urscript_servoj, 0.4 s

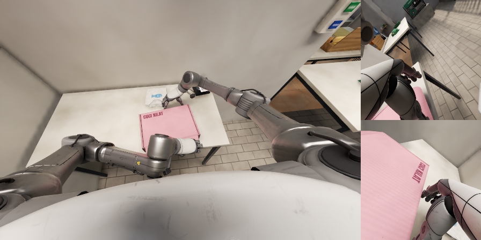R joints 50 27 -55 58 -87 60 110, 626 -29 66, 0 0 -100, -3 100 0, 104, tips 9 -10 133, 25 113 134, 6 112 135, -12 113 132. L joints 38 29 -92 138 12 -72 26, 289 -65 121, 15 1 -99, -9 100 0, 104, tips 9 10 133, 25 -111 135, 7 -112 136, -11 -113 132. Torso joints 841. Base. Camera 123 -9 723, 51 -7 -86, -13 -99 0
servoj([0.8648, 0.4725, -0.9625, 1.0164, -1.5203, 1.0496, 1.9192]) # right
rq_move(0) # right
set_thumb([0.009, -0.010, 0.133]) # right
set_index([0.025, 0.113, 0.134]) # right
set_middle([0.006, 0.112, 0.135]) # right
set_ring([-0.012, 0.113, 0.132]) # right
servoj([0.6567, 0.4981, -1.5973, 2.4122, 0.2046, -1.2610, 0.4579]) # left
rq_move(0) # left
set_thumb([0.009, 0.010, 0.133]) # left
set_index([0.025, -0.111, 0.135]) # left
set_middle([0.007, -0.112, 0.136]) # left
set_ring([-0.011, -0.113, 0.132]) # left
set_torso([0.841])
set_base([0.000, 0.000, 0.0000])

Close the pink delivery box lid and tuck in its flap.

servoj([0.8653, 0.4731, -0.9624, 1.0175, -1.5202, 1.0501, 1.9204]) # right
set_thumb([0.008, -0.010, 0.133]) # right
set_ring([-0.011, 0.113, 0.132]) # right
servoj([0.6664, 0.5068, -1.6642, 2.3179, 0.2364, -1.1217, 0.3633]) # left
set_thumb([0.008, 0.010, 0.133]) # left
set_index([0.025, -0.113, 0.135]) # left
set_base([0.000, 0.000, -0.0003])
